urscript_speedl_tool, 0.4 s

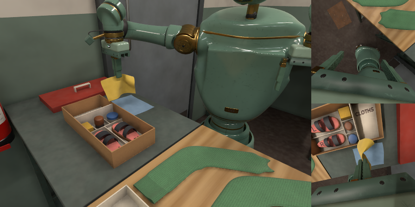R -142 249 697, 1 100 -1, -68 1 73, 2. L 424 231 520, 0 100 0, -93 0 36, 110. Base. Camera 414, 0 47 88, 100 0 0

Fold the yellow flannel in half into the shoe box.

speedl(in_tool([0.101, 0.145, 0.005, 0.00, 0.00, 0.00]), a=5) # right
rq_move(255) # right
speedl(in_tool([0.000, 0.000, 0.000, 0.00, 0.00, 0.00]), a=5) # left
rq_move(0) # left
set_base([0.000, 0.000, 0.000])
